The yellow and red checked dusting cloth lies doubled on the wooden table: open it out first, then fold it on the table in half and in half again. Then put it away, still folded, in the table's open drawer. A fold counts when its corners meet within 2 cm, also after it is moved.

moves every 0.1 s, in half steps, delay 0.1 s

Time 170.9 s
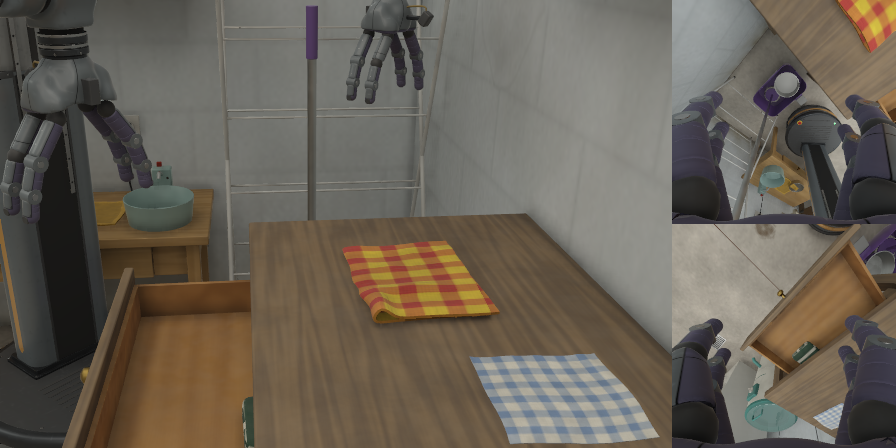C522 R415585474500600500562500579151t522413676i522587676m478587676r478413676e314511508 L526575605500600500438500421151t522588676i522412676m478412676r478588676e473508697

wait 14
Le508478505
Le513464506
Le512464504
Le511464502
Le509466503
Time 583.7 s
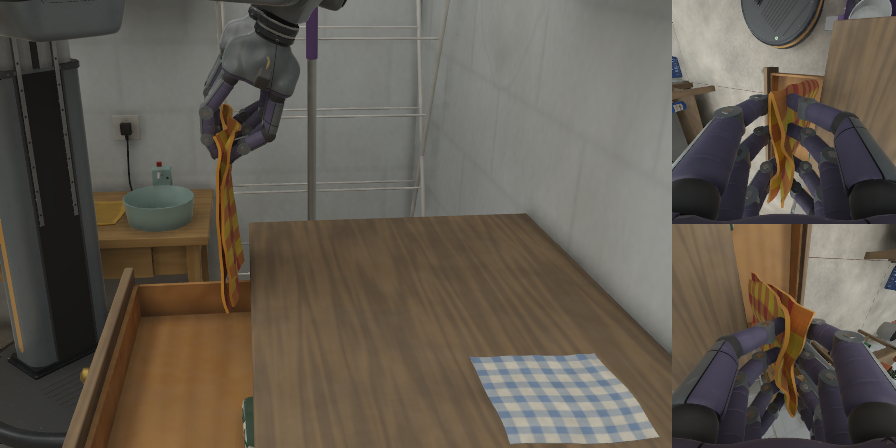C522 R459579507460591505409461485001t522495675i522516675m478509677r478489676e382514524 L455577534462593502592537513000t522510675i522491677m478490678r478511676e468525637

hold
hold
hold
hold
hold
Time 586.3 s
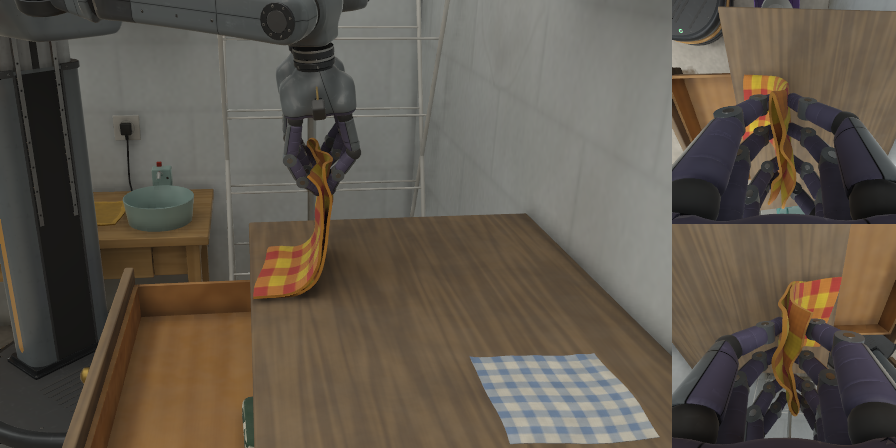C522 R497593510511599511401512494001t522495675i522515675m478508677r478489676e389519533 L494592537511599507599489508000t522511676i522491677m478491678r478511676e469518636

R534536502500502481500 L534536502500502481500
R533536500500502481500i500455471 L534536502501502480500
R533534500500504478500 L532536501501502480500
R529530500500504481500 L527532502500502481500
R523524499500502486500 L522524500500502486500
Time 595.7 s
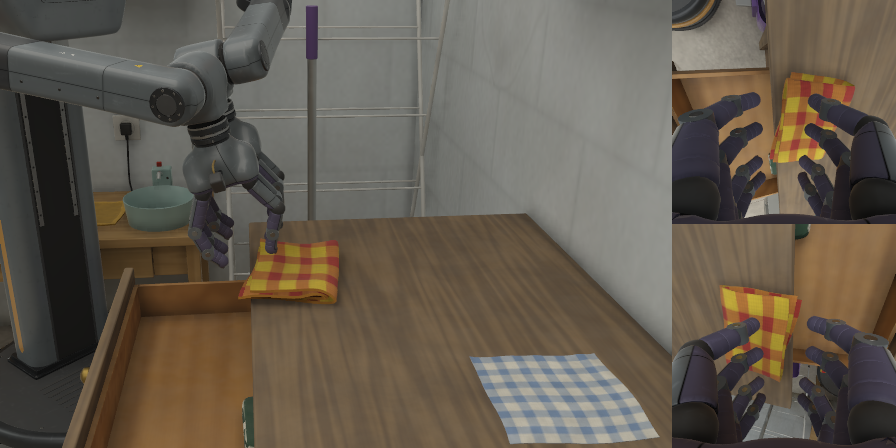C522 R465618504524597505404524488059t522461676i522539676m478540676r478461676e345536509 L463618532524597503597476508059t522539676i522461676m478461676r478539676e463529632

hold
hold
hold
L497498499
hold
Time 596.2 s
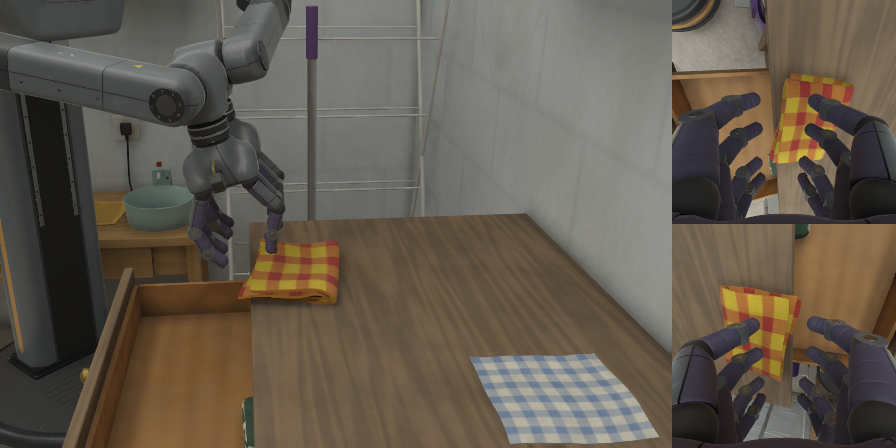C522 R465618504523597506404524488059t522461676i522539676m478540676r478461676e345536509 L463618532524597503597475508059t522539676i522461676m478461676r478539676e463529632

hold
hold
R503512498499502498500
R508526495496502498500
R507536493 L500500500
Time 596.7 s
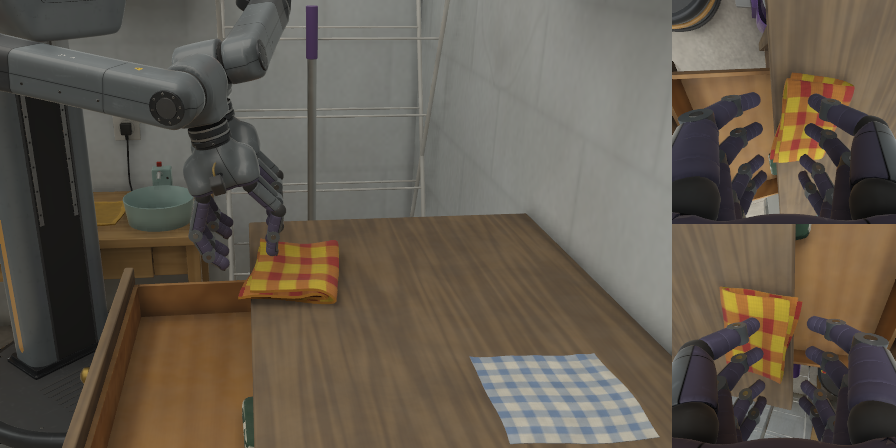C522 R465620503524597505404524489059t522461676i522539676m478540676r478461676e345537509 L463618531524597503597475508059t522539676i522461676m478461676r478539676e463529631

R507538493497500499500
R503538498
R500536500499500498500
R500530500
R500522500
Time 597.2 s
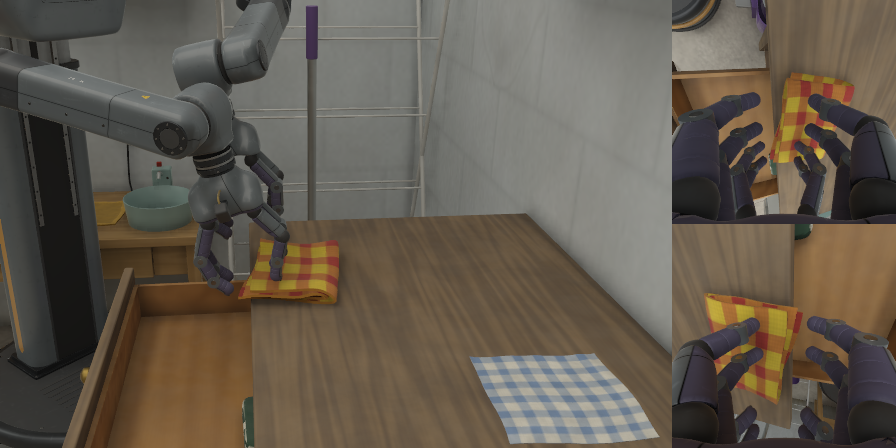C522 R467630502524597503404525488059t522461676i522539676m478540676r478461676e348540512 L463618531524597503597476508059t522539676i522461676m478461676r478539676e463529631

R501512502
hold
Rr500500501
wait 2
Ri500488500m500489501
hold
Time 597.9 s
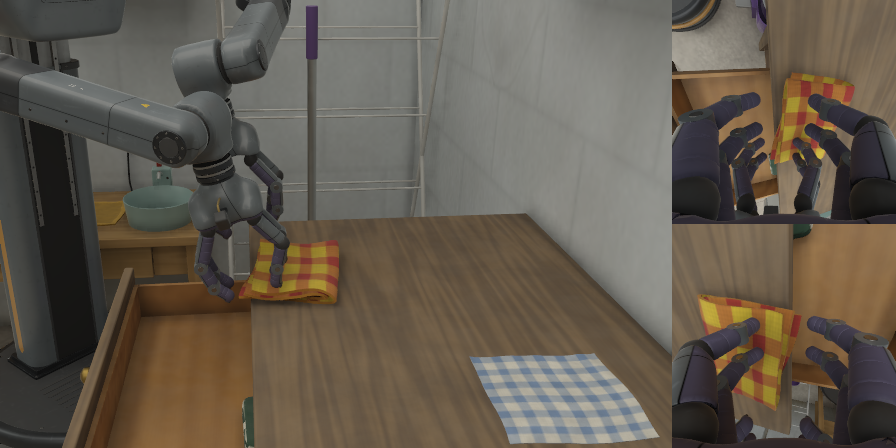C522 R467632502525597503404525488059t522461676i522539676m478540676r478461676e348541512 L463618531524597503597475508059t522539676i522461676m478461676r478539676e463529631

Ri500488500m500489501
Ri500490500m500488500
Rm500490499
hold
hold
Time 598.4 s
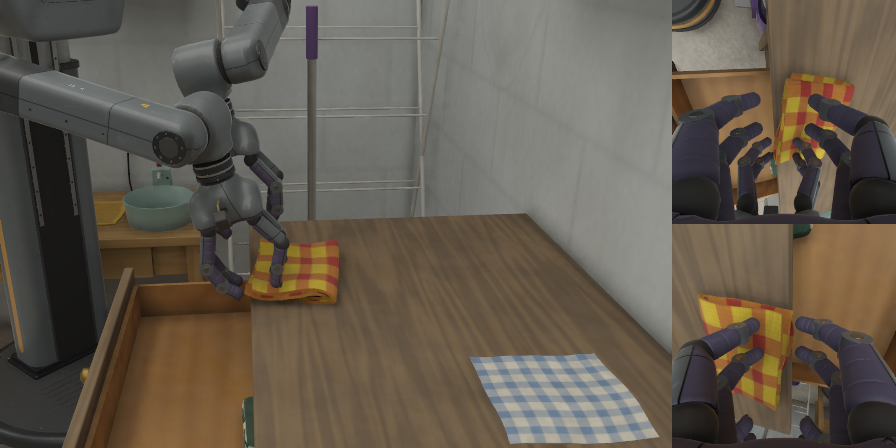C522 R467632502525597503404525488043t522461676i522523676m478523676r478461676e348541512 L463618531524597503597475508059t522539676i522461676m478461676r478539676e463529631

hold
hold
R500500500500500493500
R500500500502500484500
R497498499502500482500
R497496499502500482500
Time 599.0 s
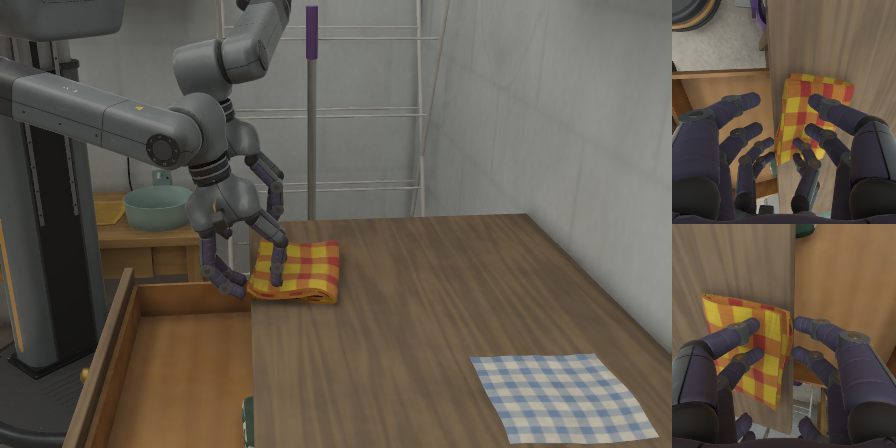C522 R467632502530595504405531489041t522461676i522521676m478520676r478461676e345542512 L463618531524597503597476508059t522539676i522461676m478461676r478539676e463529631

R499498498502500484500
R500498500501500487500
R500500500502500492500
hold
hold
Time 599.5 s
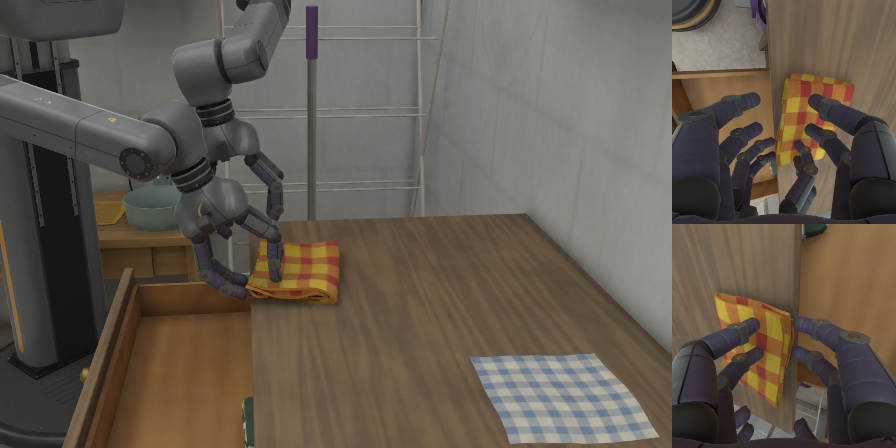C522 R467631502542590505410543489041t522461676i522521676m478520676r478461676e337544511 L463618531524597503597476508059t522539676i522461676m478461676r478539676e463529631

hold
Ri500506500m500505500
Ri500512500m500512500
Ri500512500m500512500
Ri500513500m500513500
Rm500510500
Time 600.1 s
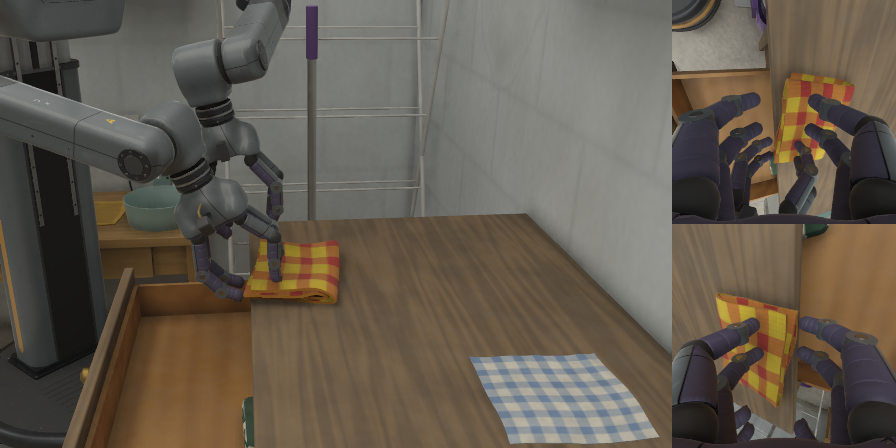C522 R467631502543590505410543489050t522461676i522531676m478529676r478461676e337544511 L463618531524597503597476508059t522539676i522461676m478461676r478539676e463529631

hold
hold
hold
hold
Rm500518501
hold
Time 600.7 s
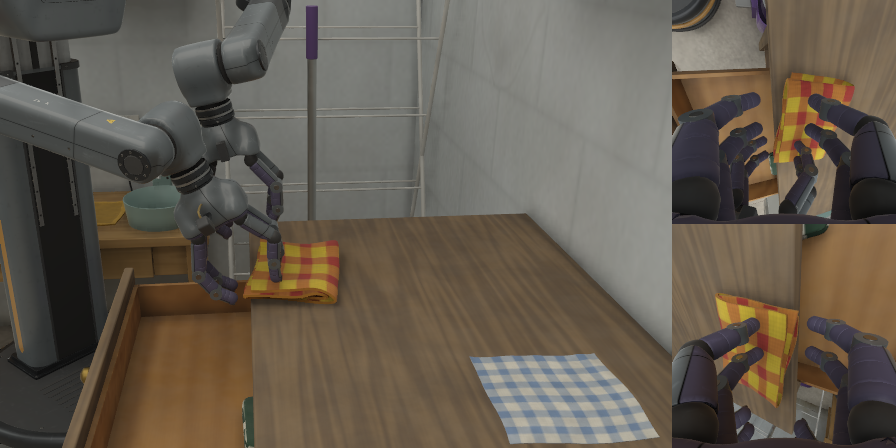C522 R467632502543590505410543489059t522461676i522539676m478539676r478461676e337544511 L463618531524597503597476508059t522539676i522461676m478461676r478539676e463529631

Rm500516500
Rm500507499
hold
hold
hold
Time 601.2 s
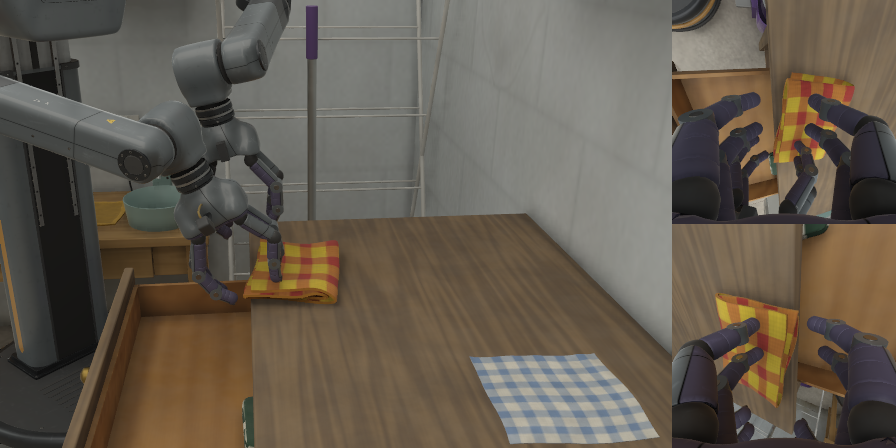C522 R467632502543590505410543489059t522461676i522539676m478558676r478461676e337544511 L463618531524597503597476508059t522539676i522461676m478461676r478539676e463529631

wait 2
R503492486
R507486474
R512486471
R515490479
R516494492
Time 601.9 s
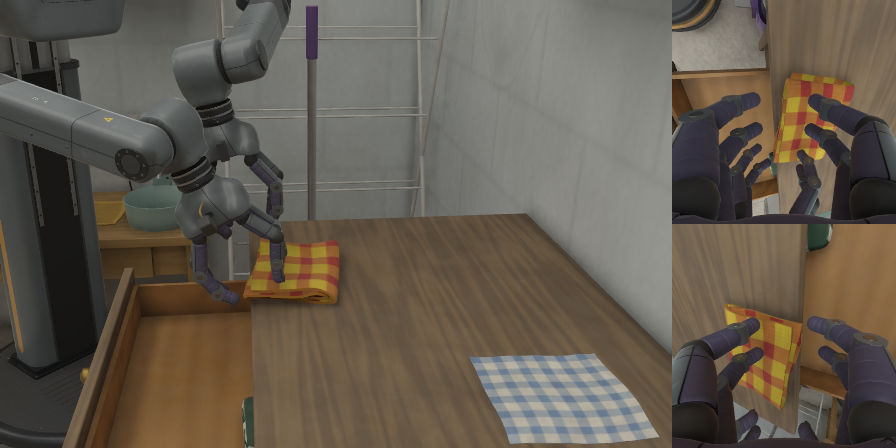C522 R469629497543590506410543489059t522461676i522539676m478558676r478461676e339544511 L463618531524597503597475508059t522539676i522461676m478461676r478539676e463529631

R517498504
R512498511
R510498515
R507500515
R506500513
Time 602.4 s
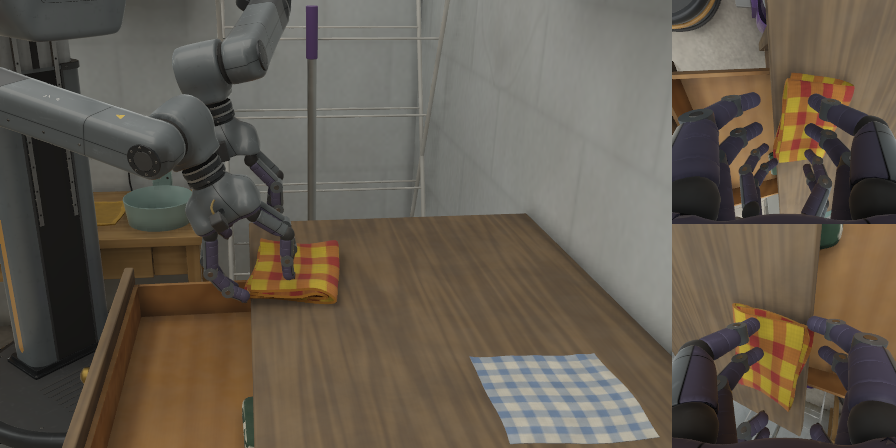C522 R472628498543590506410543489059t522461676i522539676m478558676r478461676e343544512 L463618531524597503597475508059t522539676i522461676m478461676r478539676e463529631

hold
hold
hold
R498500497
R495498492
R491496487
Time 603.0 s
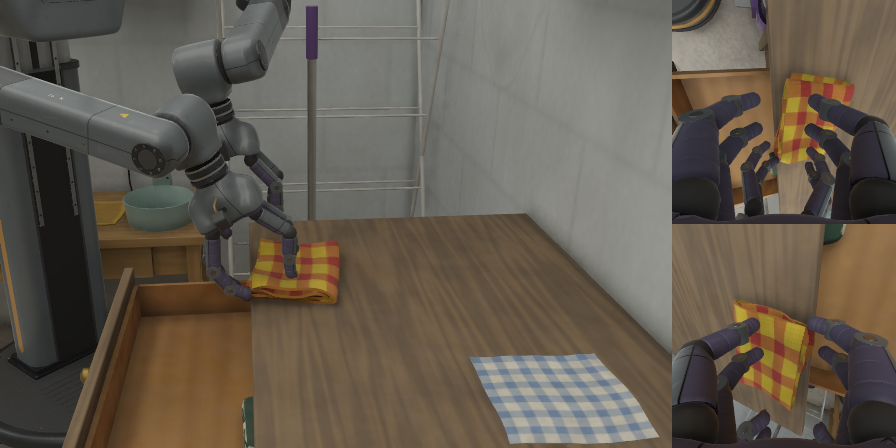C522 R473629500543590505410543489059t522461676i522539676m478558676r478461676e343544512 L463618531524597503597476508059t522539676i522461676m478461676r478539676e463529631

R489496483
R487494484
R490490488
R493492493
hold
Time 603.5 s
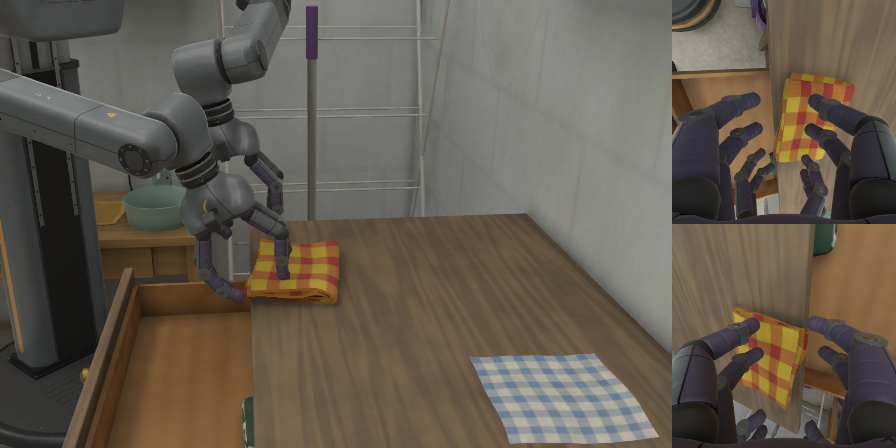C522 R470627496543590505410543489059t522461676i522539676m478558676r478461676e341543511 L463618531524597503597476508059t522539676i522461676m478461676r478539676e463529631

R500500500
hold
R500498500t500504501i500495500m500496500r500505500 L501496502
R503486501498496504500m500488500r500506500 L508478509502506499500
R503472501494492506500t500505500i500495500r500506500 L516460518503514501500
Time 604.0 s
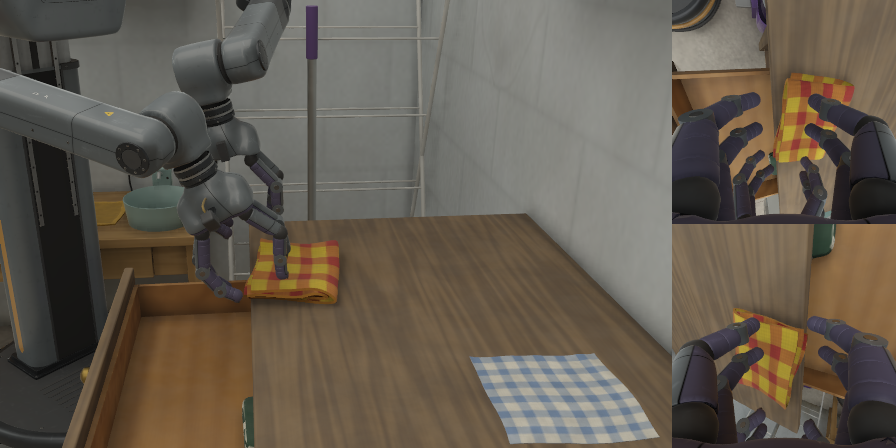C522 R470627495543590505410543489059t522461676i522539676m478558676r478461676e340543511 L463618531524597503597476508059t522539676i522461676m478461676r478539676e463529632

R507466503491486508500t500504500i500496500m500488500r500504500 L530452528504520502500
R509470503490478511500m500488500 L542454535507524503500
R513478506490474514500t500502500m500488500 L552462533508528502500
R513488506488472515500m500493500 L559476529507528503500
R513494506487470513500t500504499i500494499m500497499r500506499 L561484525507524503500
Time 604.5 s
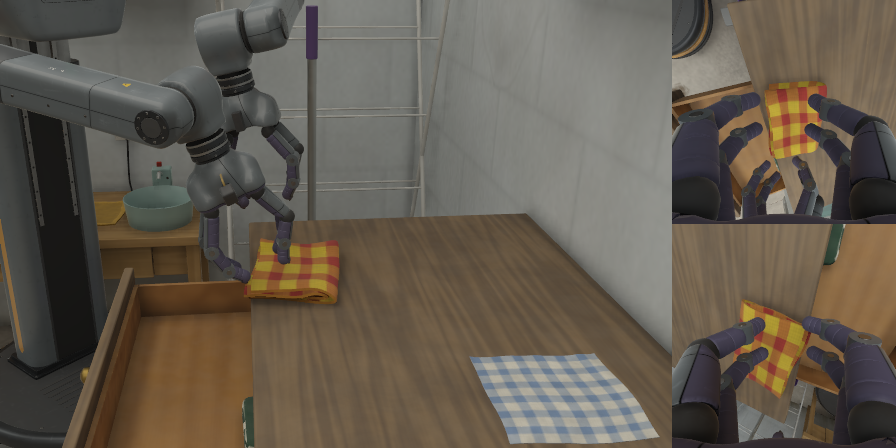C522 R472619496534594505410534472045t522468676i522532676m478539676r478468676e347538510 L472606539524597503596477487059t522539676i522461676m478461676r478539676e470523640

R514496507489470512500t500500499i500499500m500495500r500500499 L559488521506524506500
R514496510490470511500t500499500r500499500 L559488517505524504500
R514496510490468511500 L562490515505522504500
R512498511492468510500 L558492513505522504500
R512496511491468508500i500501500 L557492511504522502500
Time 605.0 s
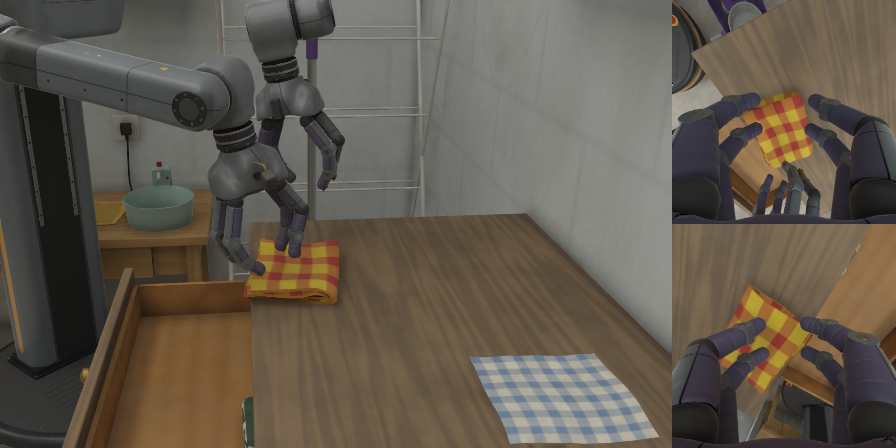C522 R475619498522598503420519443043t522468676i522531676m478532676r478469676e358535513 L489602544520598503591482464059t522539676i522461676m478461676r478539676e474521647

R511498514491468508500 L553494509504524502500
R513500516494468509500 L550494511504524502500
R514500517494468509500 L549494509503522501500
R511504521494468509500 L547496506503522501500
R511506524495468508500 L545496504506524501500
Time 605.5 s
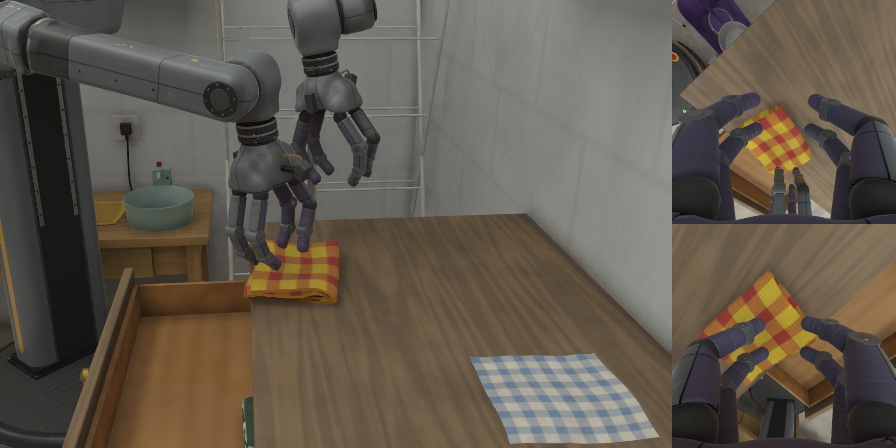C522 R478618502513599501440509420044t522468676i522531676m478532676r478468676e367533518 L504601547519598502581486443059t522539676i522461676m478461676r478539676e475519649

R511506524495466508500 L544496502504524500500
R513504527497466507500 L542496502503522501500
R512506530497468507500 L542496502503522501500
R511510531497468507500 L542496502503522501500
R511510531497466507500 L540498500504522500500
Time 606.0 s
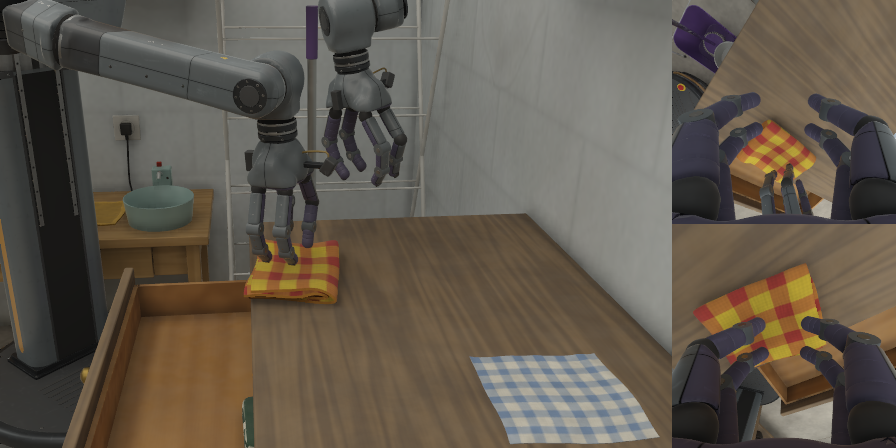C522 R481620509505600501468502405044t522468676i522531676m478532676r478468676e375532523 L516600548518598502567490426059t522539676i522461676m478461676r478539676e474518647

R511508531499466506500 L539498498504522500500
R508508528499470506500 L536498496503520501500
R505506516498482504500 L523498499502512499500
hold
R499498498500500500500
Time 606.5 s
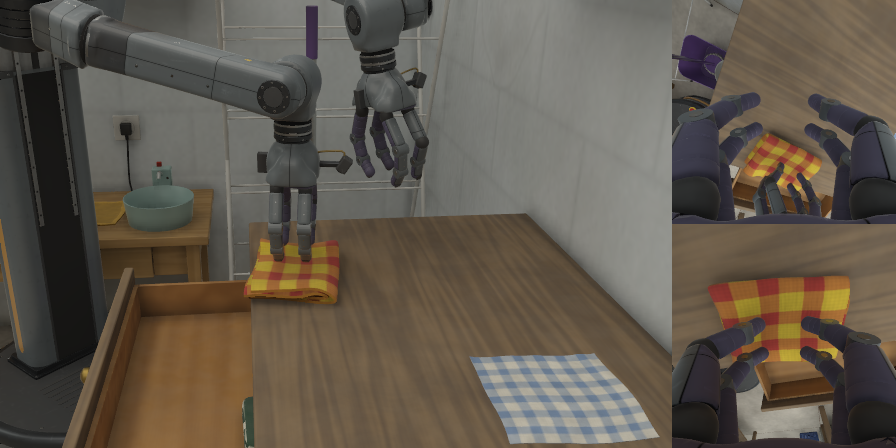C522 R484623516500600500496500400044t522468676i522531676m478532676r478468676e381532529 L526600547517599502552493415059t522539676i522461676m478461676r478539676e472518642

hold
R500502500
R501518502
R501534502
R498536501
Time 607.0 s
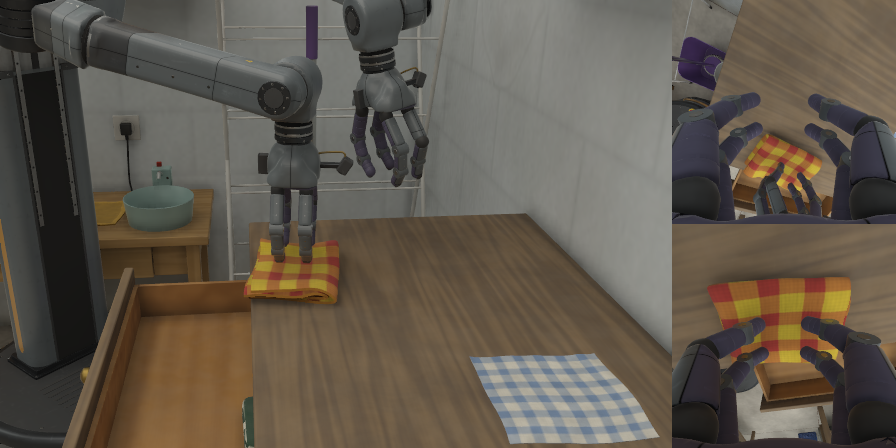C522 R484624516500600500496500400044t522468676i522531676m478532676r478468676e382532530 L526599547518598502552493415059t522539676i522461676m478461676r478539676e472518642

R497526499
R499512498
hold
R500504500t500501500
Ri500501500
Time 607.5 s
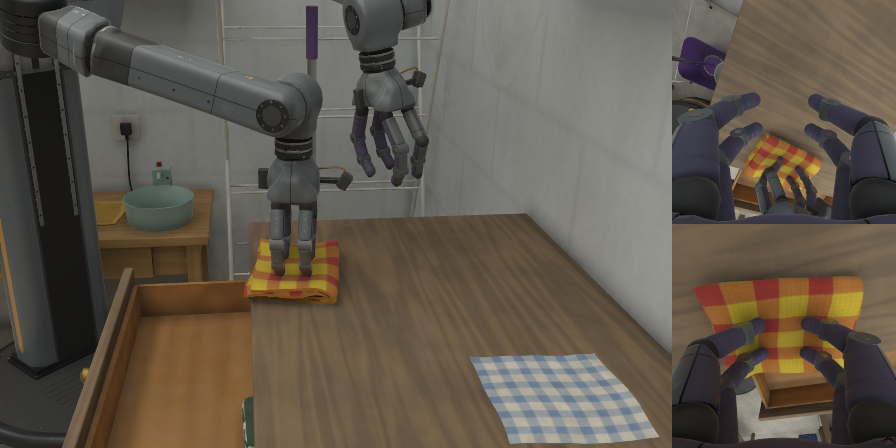C522 R484629516500600500496500400044t522468676i522531676m478531676r478468676e383534532 L526599548518598502552492415059t522539676i522461676m478461676r478539676e472518642

R501504502500502500500
R505504511500512500500
R510504520500526500500
R512504526500532500500
R511502524500534500500r500499500
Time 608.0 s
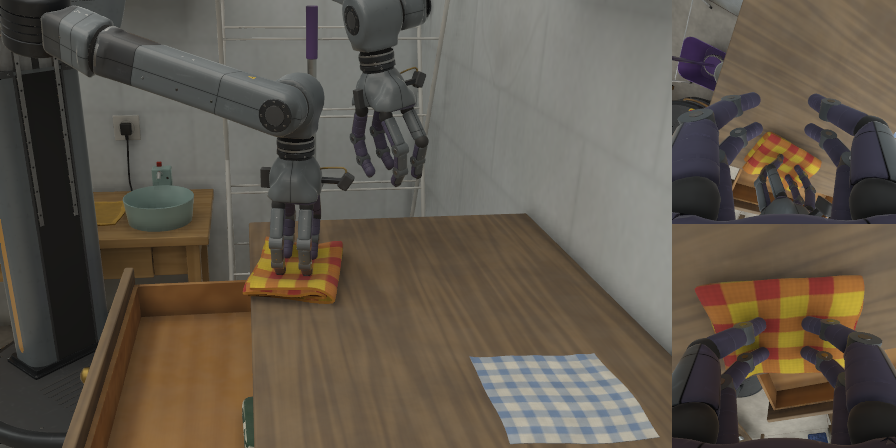C522 R485630518500600500486500401044t522469676i522532676m478532676r478469676e384534533 L525599547518598502552493415059t522539676i522461676m478461676r478539676e472518642

R510504520500534500500m500499499
R510504515500534500500
R508502512502534499500r500498500
R507502510502534499500t500499500
R504504509500534500500
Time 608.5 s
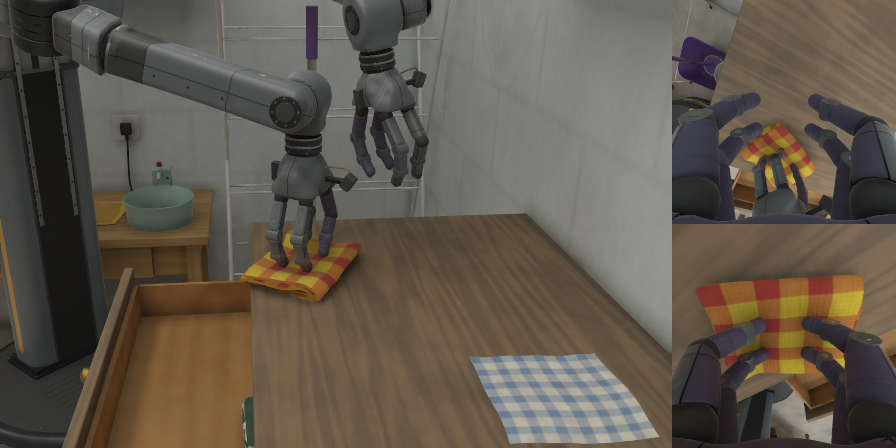C522 R487630523500600500456500410044t522469676i522532676m478532675r478470675e386534536 L526599548518598502552493415059t522539676i522461676m478461676r478539676e472518642

R504504509500534500500r500498501
R504502507500534500500m500498501
R503502505500534500500r500498501
R502504503500534500500
R502504503500534500500i500500501
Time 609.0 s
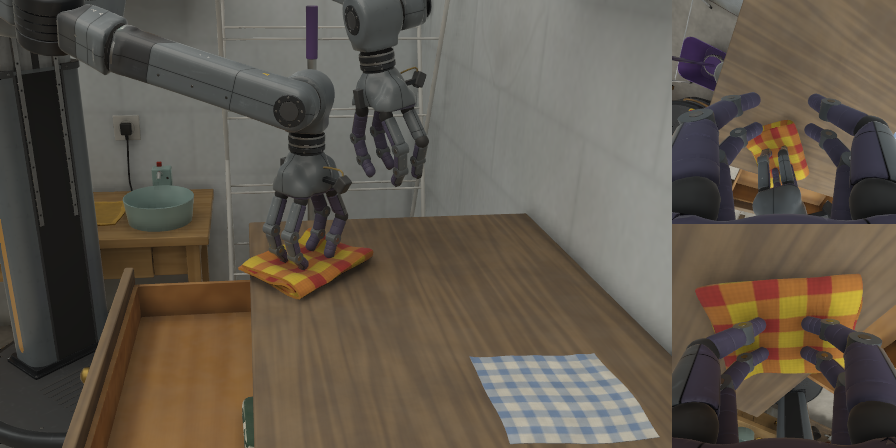C522 R488630524500600499430500429044t522468676i522532676m478532676r478468676e387534538 L526599548518598502552493415059t522539676i522461676m478461676r478539676e472518642

R501504502500534500500
R499504498500534500500
R497504495500534500500m500499499
R496504493500536500500
R493504490500536500500i500502500
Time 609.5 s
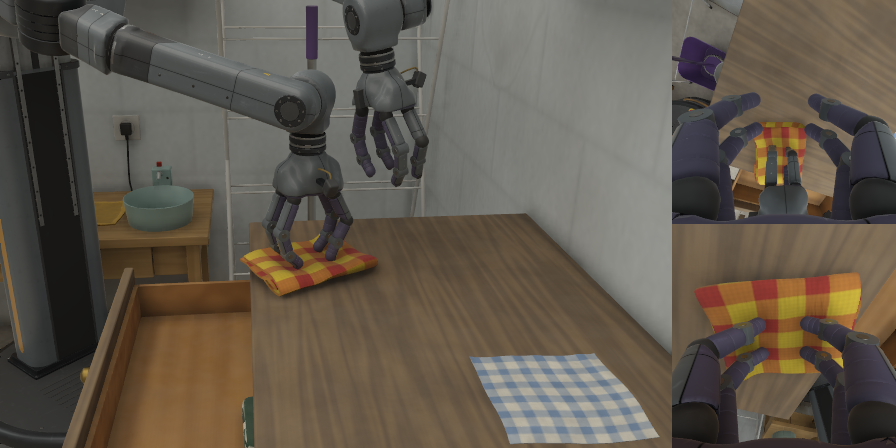C522 R489630524500600499411500454043t522468676i522530676m478531676r478468676e388534538 L526599548518598502552493415059t522539676i522461676m478461676r478539676e472518642

R491504487500534500500i500503500
R489504483500534500500m500501500
R484504479500534500500
R471504473500526500500i500503501m500501501
R458504468501516502500
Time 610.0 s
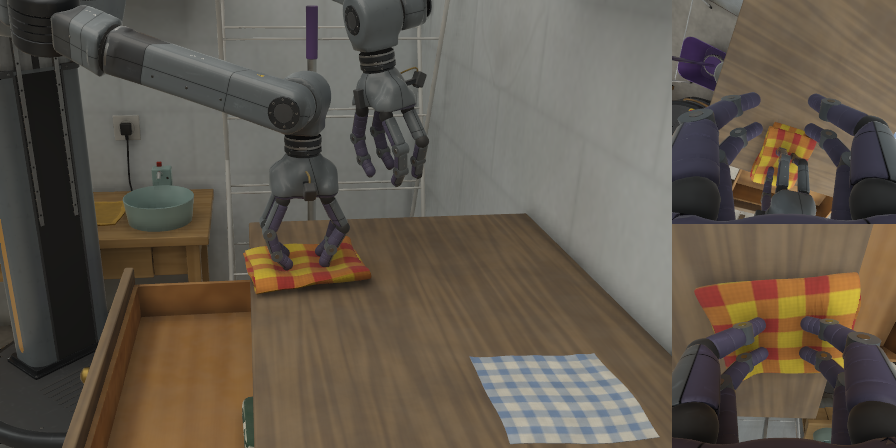C522 R487630521500600500401500484043t522468676i522531676m478530675r478468676e385535535 L526599548518598502552493415059t522539676i522461676m478461676r478539676e472518642

R457504471501510502500i500503501m500502501
R463504479
R477504491r500501500
R491504497i500503500
Rm500502501
